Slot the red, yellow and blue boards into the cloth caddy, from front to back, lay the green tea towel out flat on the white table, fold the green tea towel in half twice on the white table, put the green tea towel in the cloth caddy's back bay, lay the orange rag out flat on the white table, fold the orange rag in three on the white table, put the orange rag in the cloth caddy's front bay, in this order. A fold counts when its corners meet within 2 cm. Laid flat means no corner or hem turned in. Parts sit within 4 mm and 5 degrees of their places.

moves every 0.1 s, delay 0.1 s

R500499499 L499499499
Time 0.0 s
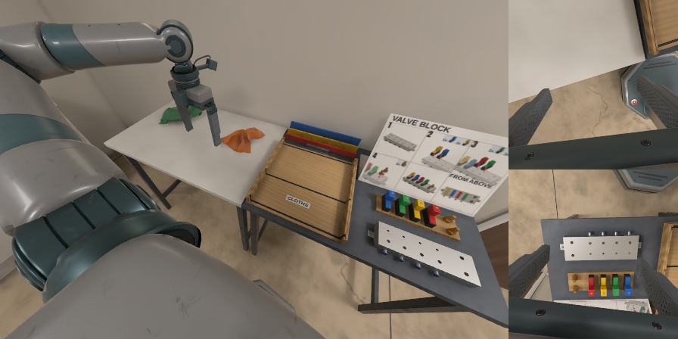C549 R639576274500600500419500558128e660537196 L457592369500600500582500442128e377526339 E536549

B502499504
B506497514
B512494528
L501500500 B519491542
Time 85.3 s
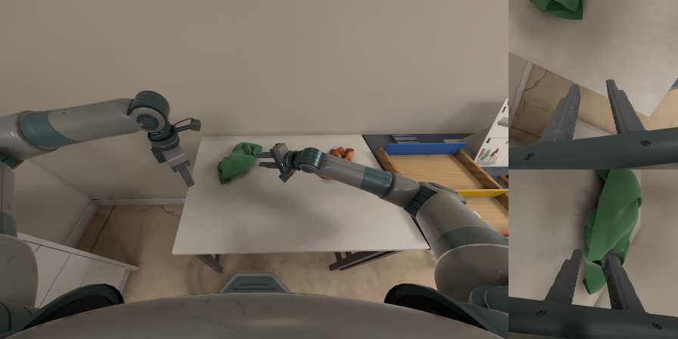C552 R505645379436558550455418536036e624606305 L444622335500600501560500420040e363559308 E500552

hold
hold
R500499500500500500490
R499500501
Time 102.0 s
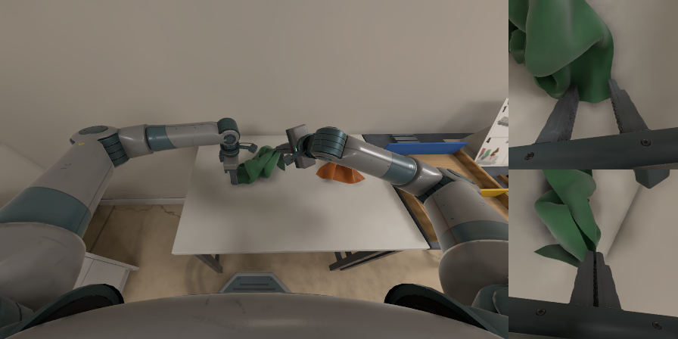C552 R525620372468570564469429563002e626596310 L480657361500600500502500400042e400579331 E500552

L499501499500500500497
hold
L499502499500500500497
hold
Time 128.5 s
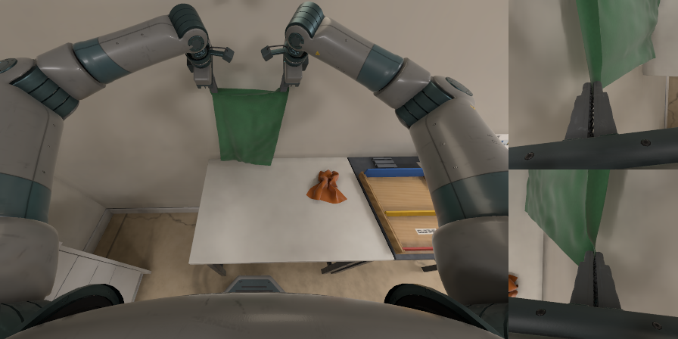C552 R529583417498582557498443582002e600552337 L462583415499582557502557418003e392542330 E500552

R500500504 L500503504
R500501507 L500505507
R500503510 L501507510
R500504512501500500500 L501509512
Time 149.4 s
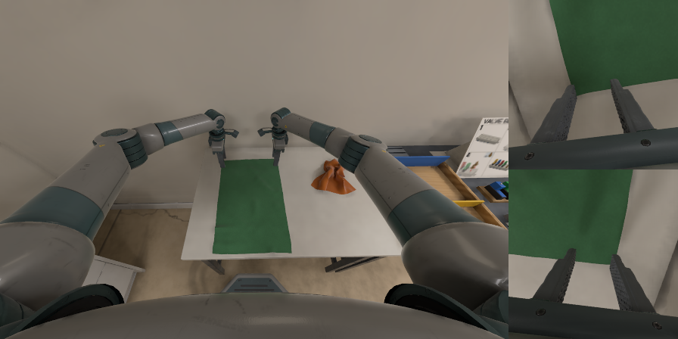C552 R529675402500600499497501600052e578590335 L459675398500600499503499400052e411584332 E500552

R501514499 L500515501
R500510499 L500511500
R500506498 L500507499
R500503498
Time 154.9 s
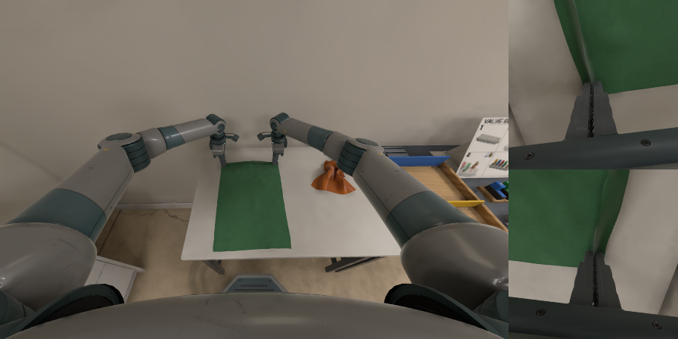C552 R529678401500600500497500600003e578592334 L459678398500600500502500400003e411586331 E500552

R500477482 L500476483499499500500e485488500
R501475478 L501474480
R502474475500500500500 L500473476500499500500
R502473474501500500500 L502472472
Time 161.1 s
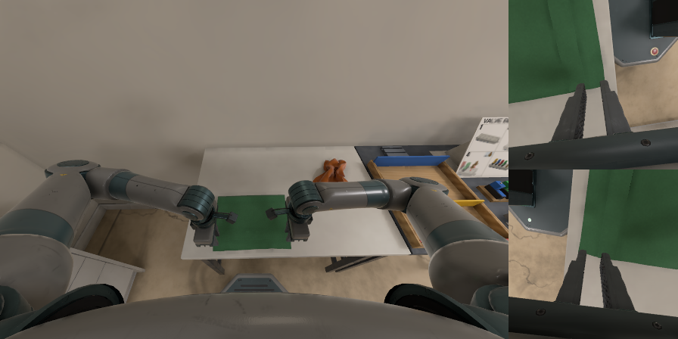C552 R534663301500600494497506600021e617606310 L466663297501600494503494400022e382594314 E500552

R499480511 L500480513
R499481512 L500481513
R499482513 L500482513
R499484512 L500484512
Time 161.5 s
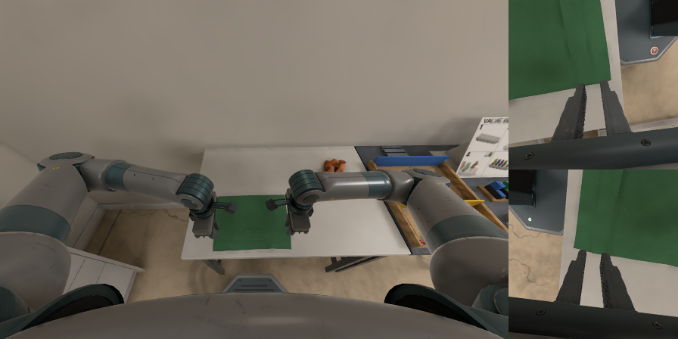C552 R533657305500600494497506600021e617601314 L466657301501600494503494400022e382589316 E500552

R500488508 L500488509
R500492505 L500492506
hold
hold
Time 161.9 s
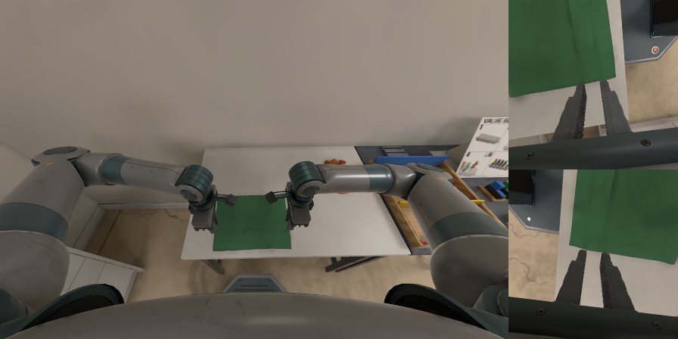C552 R533653307500600494497506600021e617598316 L466653304501600493503493400022e382585317 E500552

hold
L500499499
hold
R500500499500500500540 L500500499500500500540
R499502498500500500540 L501502498500500500540
R498506497500500500540 L502505498500500500540
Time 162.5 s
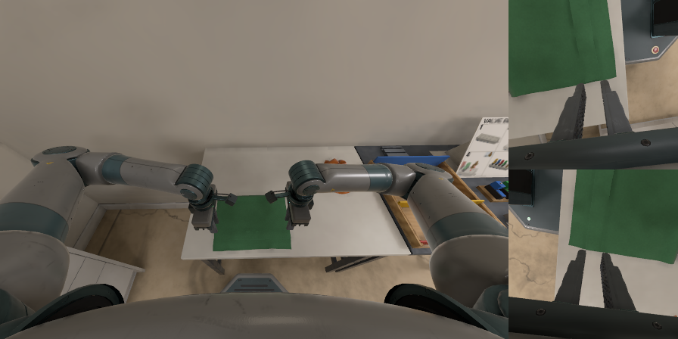C552 R533653308500600494497506600039e617598316 L466653305501600493503493400039e382585318 E500552

R496512496501500500522 L504511496501500500521
R494519495502500500500 L505517495502500500500e507510500
R492524494503500500500 L506522494503500500500
R490528493503500500500 L507525495503500500500
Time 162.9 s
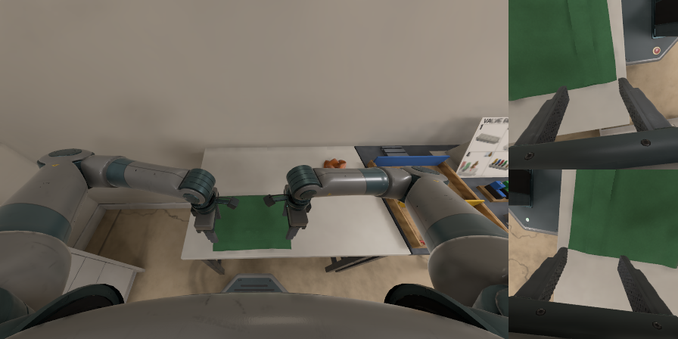C552 R532657307500600495497505600076e616600315 L467657304500600495503494400076e383587317 E500552

R489529492503500500500 L509527495503500500500
R490529492503500500500 L511529494503500500500
R492530493503500500500 L511531495503500500500
R495531494 L509532494503500500500
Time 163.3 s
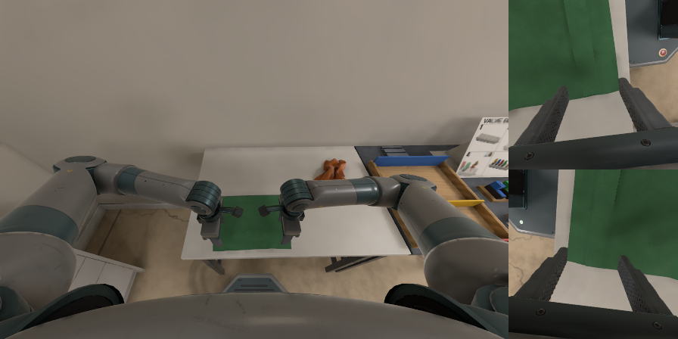C552 R529666305500600498497502600076e613607313 L470666302500600498503498400076e386593317 E500552

R496531495 L506531495
R498529497 L503529496
R498523497 L501523497
R500516498 L500516499
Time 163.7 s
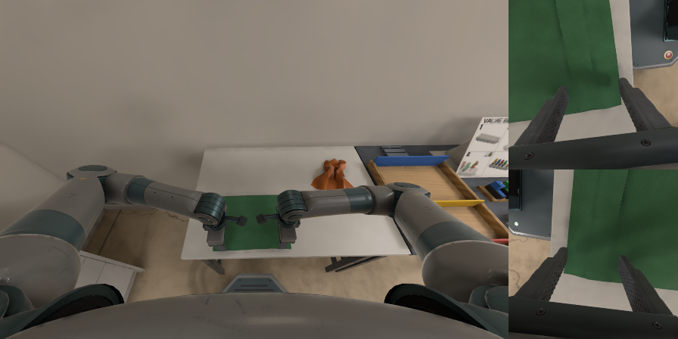C552 R527676304500600499497501600076e611612310 L472676301500600499503499400076e389600315 E500552

hold
hold
R500501499501500500500
L500500499
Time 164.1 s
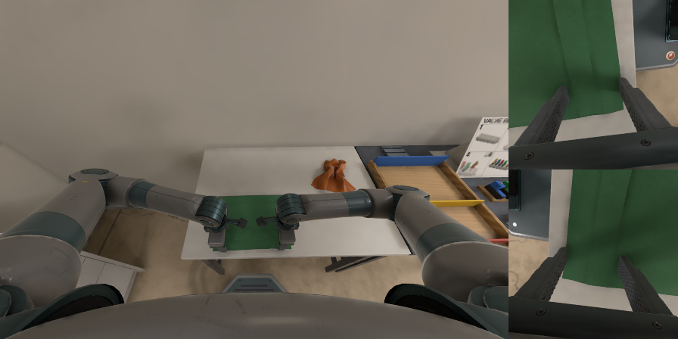C552 R527679303500600499497501600076e612613308 L472679301500600500503500400076e389602313 E500552

hold
hold
R500499497 L500499496
R499498494 L500499493
R499498490 L501498490
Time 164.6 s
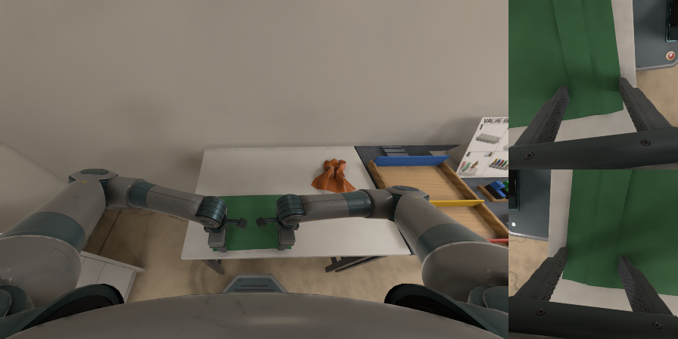C552 R527680303500600500497500600076e611614308 L472679301500600500503500400076e389602313 E500552

R500498488 L501498488
R501499488 L501499488
R502499489 L501500489
R501499492
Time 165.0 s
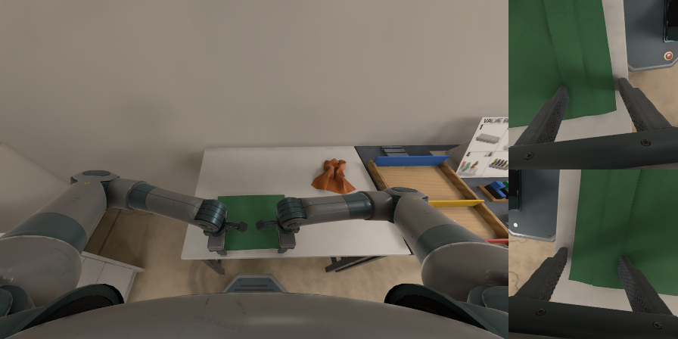C552 R527679300500600500497500600076e611615307 L472679298500600500503500400076e389604313 E500552

hold
L500499498
hold
hold
hold
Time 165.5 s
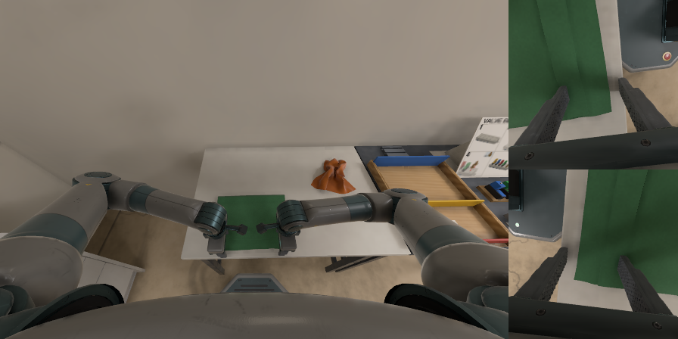C552 R527679299500600500497500600076e611615307 L472679296500600500503500400076e389604312 E500552

R500500501 L500499501
R500500504 L501499503
R500500507 L500500507
R500500509 L500500509
R500500508 L499500509
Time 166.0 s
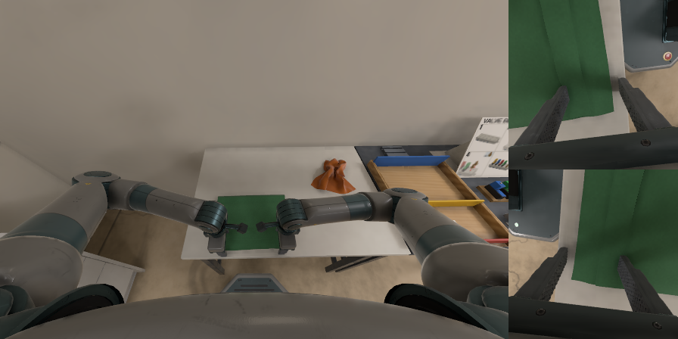C552 R527679300500600500497500600076e611615307 L472679298500600500503500400076e389604313 E500552

R500501506 L500501506
R500501503 L500501503
L500500501
hold
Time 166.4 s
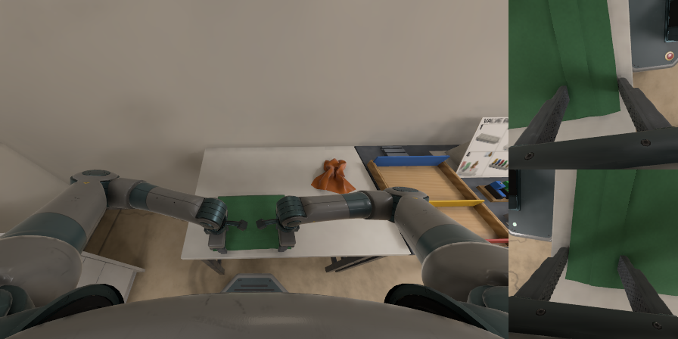C552 R527680302500600500497500600076e611614307 L472679300500600500503500400076e389603313 E500552

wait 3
R500499496 L500500497
R499499493 L500500494
R499499490 L500499491
R500499489 L500499489
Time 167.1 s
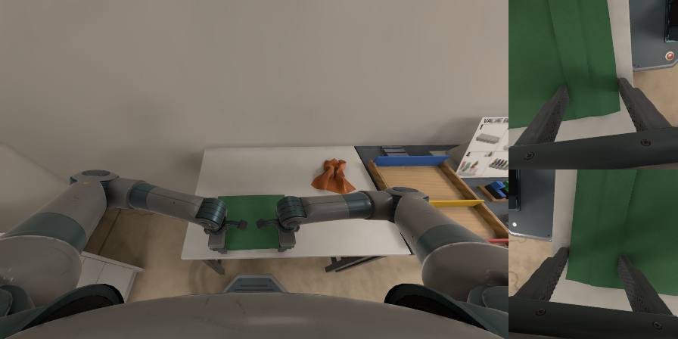C552 R527680302500600500497500600076e611615307 L472679300500600500503500400076e389603313 E500552

R500499490 L499499489
R501500491 L499499491
L499499494
R500499496
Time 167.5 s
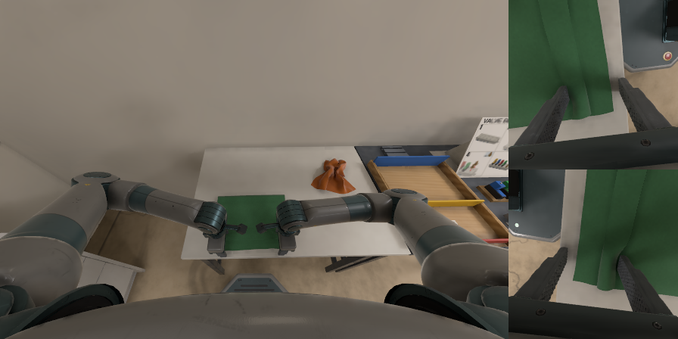C552 R527680299500600500497500600076e611616306 L472679297500600500503500400076e389604312 E500552

R500499498
hold
hold
R500499496 L501499497
R500498494 L501498494
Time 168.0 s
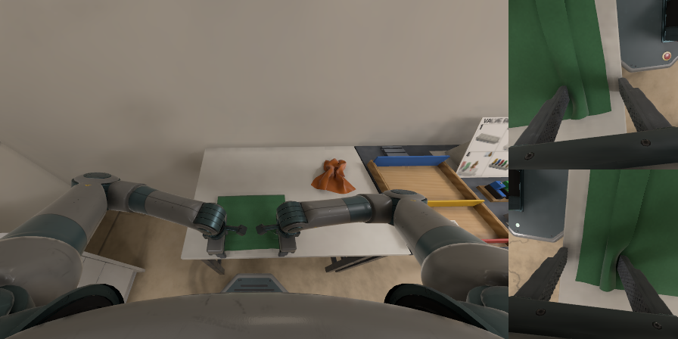C552 R527680298500600500497500600076e611616306 L472679296500600500503500400076e389605312 E500552

R500497492 L501497492
R500495491 L501495490
R500494490 L502494490
R500493490 L502493490
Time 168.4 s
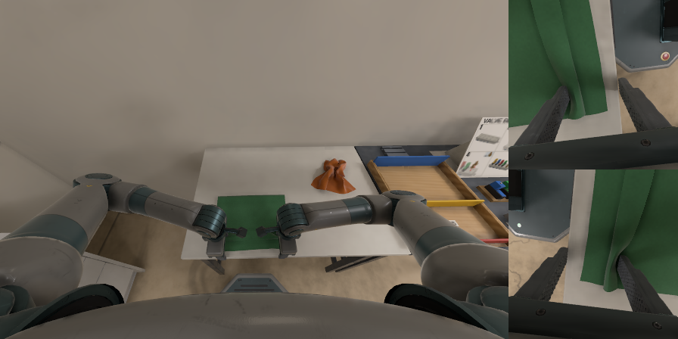C552 R527679296500600500497500600076e611616306 L472678294500600500503500400076e389605312 E500552

R500493490 L501493490
R500493491 L500494491
L500496493
hold
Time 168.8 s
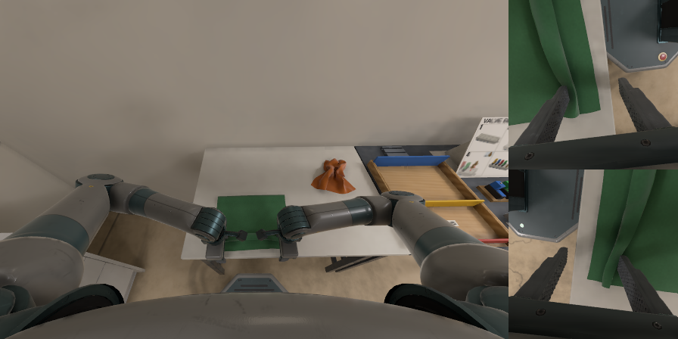C552 R527677293500600500497500600076e610617306 L472677291500600500503500400076e390606312 E500552

hold
hold
L500499499
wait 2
R501498496499500500500 L500498496499500500500
R501496493497500500500 L500496493497500500500e501496503
R501495489496500500500e501496503 L500495489496500500500
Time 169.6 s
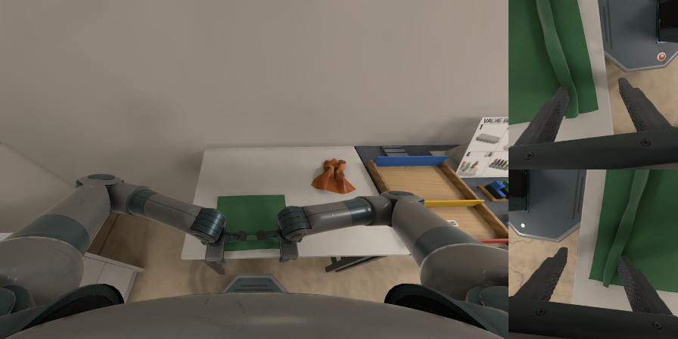C552 R527676292500600500497500600076e610617306 L472676290500600499503499400076e390606312 E500552

R500495487494500500500 L500495486494500500500
R500497485493500500500 L500497483493500500500
R499498484492500500500 L500498483492500500500
R499499483492500500500 L500500483492500500500
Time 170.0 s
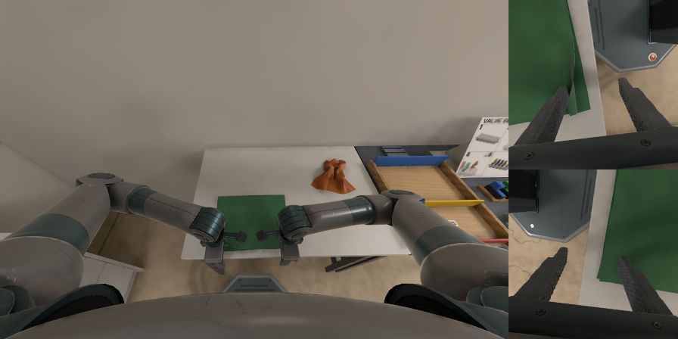C552 R528675289500600494497506600076e610617306 L472675287500600494503494400076e390606312 E500552

R500500483492500500500 L500501484492500500500
R500500484493500500500 L501501485493500500500
R500500486495500500500 L501500487495500500500
R500499490497500500500 L501499491
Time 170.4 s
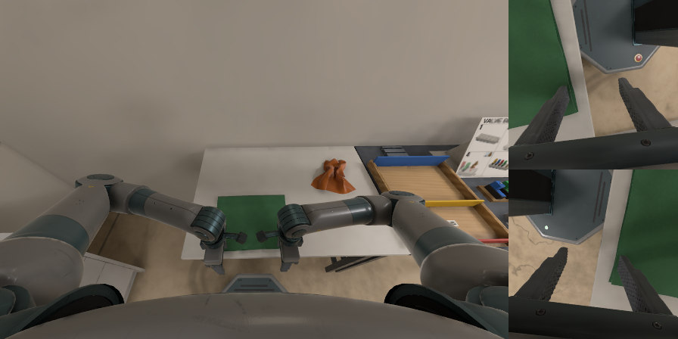C552 R527675284500599485497515599076e610617306 L472675282500599485503485401076e390606311 E500552

L500499494498500500500
L500499497
hold
hold
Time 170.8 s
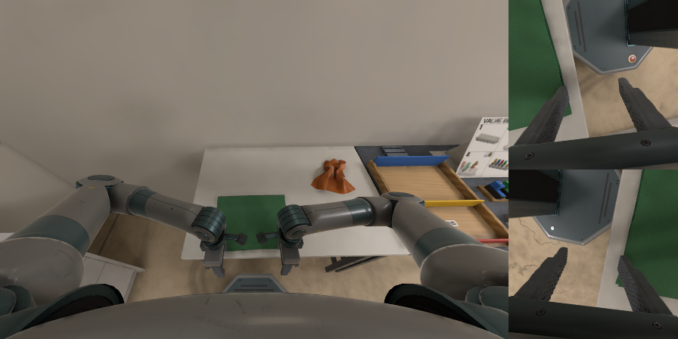C552 R527675282501598483497517598076e610618305 L472675280500598482503482402076e390607311 E500552

hold
R500497501500501500477 L500497502501501500477
R500493504501502500500 L499493506502502500500
R500486509503504500500 L499486513504504500500
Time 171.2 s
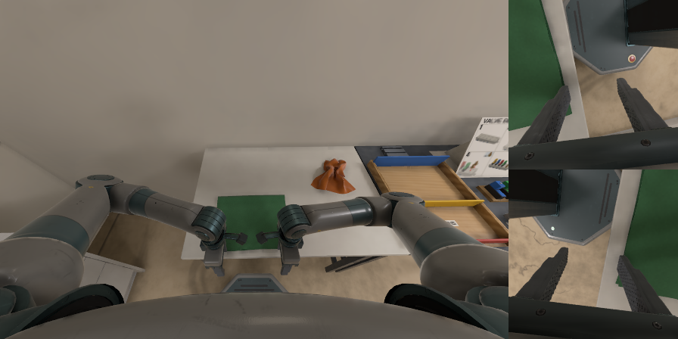C552 R527675282500598483498517598059e610618305 L472675280500598483502483402055e390607311 E500552

R500481512505506500500 L499480521505506499500
R499479514506510499500 L499477529506509499500
R497480514506513499500e496488514 L500477535506512499500
R496483513505517499500e495484518 L500481536506516499500
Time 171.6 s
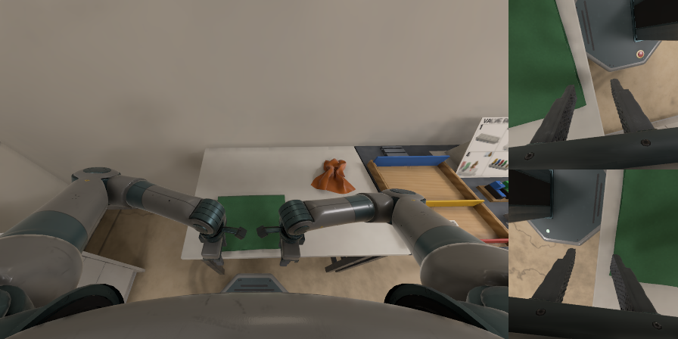C552 R527669286499599487505513599053e610616307 L472669287500599488495488401053e390602314 E500552

R496486511504520499500e496482519 L501484534505520499500
R496489510503522498500e495483518 L502486533504523499500
R496490509503524498500e494488513 L503486533504524499500
R496491508504524498500e494489512 L504487535504524499500
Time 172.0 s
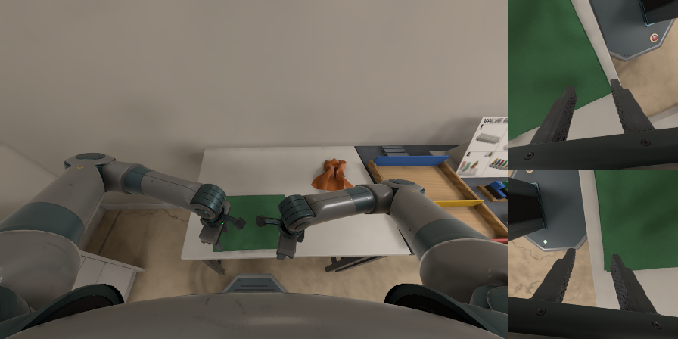C552 R526665290499600492527508596053e608611312 L472664298499600493473493404053e390593320 E500552

R496492507504524498500e493489513 L504488536504524499500
R495493507504524499500 L505488537504524499500
R494494508503524499500e490492512 L506489537503524498500
R492494508503524499500e488489514 L507490537503524498500
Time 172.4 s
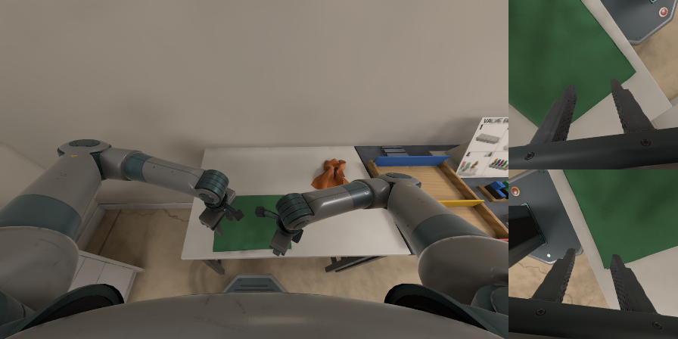C552 R525663292499600496551504586053e606608316 L474660310499600497449497414053e391585324 E500552

R491495507503524498500e486485518 L510492537503524498500
R489496506502525499500e485486516 L512495536503524499500
R487498505501525499500 L516498535502525500500
R485499504501525500500e484494511 L519500533501525500500
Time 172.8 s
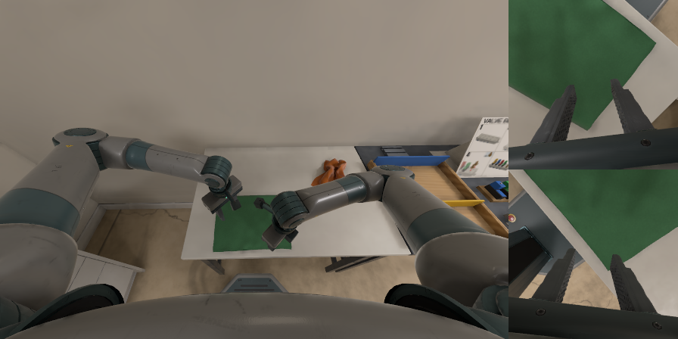C552 R522661295500600499573500569053e602605320 L477658322500600500428500431053e393578327 E500552

R484499503500524500500e482494512 L522501532500525500500
R482500503500524500500 L523501532500524500500
R482501502500524500500e482503505 L523501531501524500500
R482501501500525500500e482501505 L522501528501524499500
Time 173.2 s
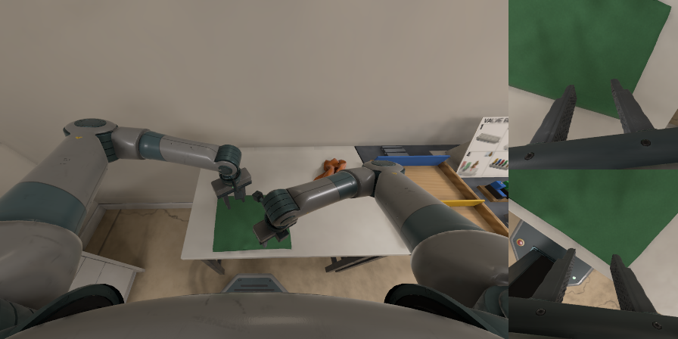C552 R516661296500600499588500547053e596603324 L483659332500600500412499453053e399574331 E500552

R482502502500525500500e482497507 L520502526501524499500
R478504501500523500500 L521506524500523500500
R474507501500521500500 L523511523500522500500
R472512500501518500500 L524517519501519500500
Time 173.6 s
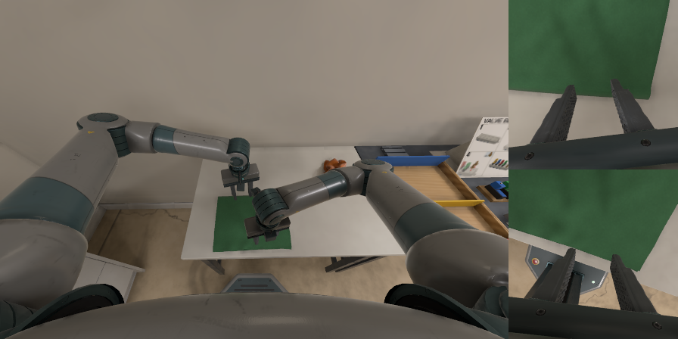C552 R510663297500600499598500522053e590604325 L490660341500600500403500477053e407572335 E500552

R473516500501516500500 L523522514501516500500
R478515500501512500500 L519520508501512499500
R483512500500508500500 L513515505501508499500
L507508502
